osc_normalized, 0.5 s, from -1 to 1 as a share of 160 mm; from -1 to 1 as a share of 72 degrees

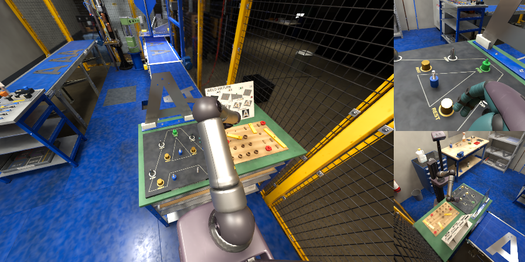R 506 -73 100, -35 38 -85, 72 70 2, 42, tips 15 18 124, 23 75 125, 6 75 126, -10 40 66, -21 39 59. Base. Camera 20 130 758, 66 -20 -72, -29 -96 0

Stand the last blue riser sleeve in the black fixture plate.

[0.034, -0.005, -0.027, -0.002, 0.003, 0.001, 0.12, 0.000, 0.000, 0.000, 0.000, 0.000, 0.000, 0.000, 0.000, 0.000, 0.000, 0.000, 0.000, 0.000, 0.000, 0.000, 0.000, 0.000, 0.000]
